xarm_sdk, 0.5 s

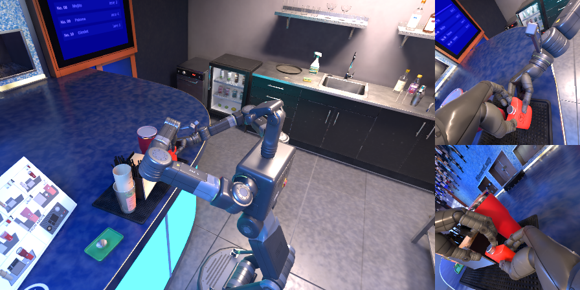R 506 6 80, -23 95 -20, 97 21 -12, 15, tips 15 29 124, 23 59 125, 4 61 125, -10 43 55, -22 42 51. L 498 23 132, 0 0 -100, -76 65 0, 36, tips 14 -21 124, 24 -72 125, 6 -72 125, -10 -40 66, -22 -40 59. Base. Camera -227 844 948, 39 -71 -59, -85 -52 7
right.set_servo_cartesian([505.9, 6.1, 79.7, -150.0, -76.6, 72.7])
right.set_gripper_position(136)
right.move_thumb(14.8, 29.5, 124.1)
right.move_index(23.2, 59.1, 125.1)
right.move_middle(3.9, 60.7, 125.0)
right.move_ring(-9.9, 43.3, 55.5)
right.move_little(-21.7, 41.6, 50.8)
left.set_servo_cartesian([498.1, 22.9, 132.1, -179.9, -0.2, -130.2])
left.set_gripper_position(318)
left.move_thumb(14.4, -21.1, 124.4)
left.move_index(24.0, -72.2, 125.3)
left.move_middle(6.3, -71.9, 125.0)
left.move_ring(-9.9, -39.9, 65.9)
left.move_little(-21.5, -39.5, 59.2)
base.move(0.0, 0.0, 0.0)

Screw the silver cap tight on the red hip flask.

right.set_servo_cartesian([506.3, 5.0, 78.2, -149.7, -76.4, 72.2])
right.set_gripper_position(1)
right.move_thumb(17.8, 69.5, 104.1)
right.move_index(20.8, 41.7, 117.6)
right.move_middle(4.9, 41.5, 115.0)
right.move_ring(-10.1, 43.6, 55.3)
right.move_little(-21.3, 41.6, 50.8)
left.set_servo_cartesian([498.0, 20.6, 132.2, -180.0, -0.2, -130.3])
left.move_thumb(14.5, -21.0, 123.9)
left.move_index(24.0, -72.7, 125.1)
left.move_middle(6.2, -72.4, 125.1)
left.move_ring(-9.9, -39.8, 65.8)
left.move_little(-21.4, -39.5, 58.9)
